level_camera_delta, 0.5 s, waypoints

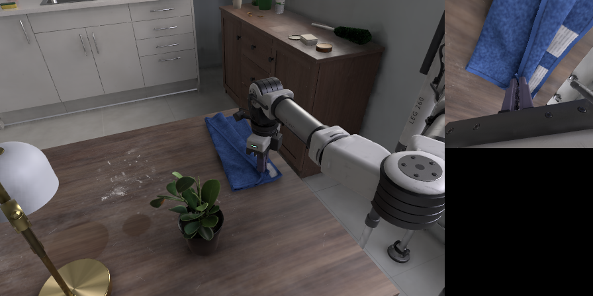R 93 532 627, 1 100 1, 50 -1 87, 4. Camera 1321, -2 60 80, 100 3 0

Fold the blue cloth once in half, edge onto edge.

R500498500500501500520
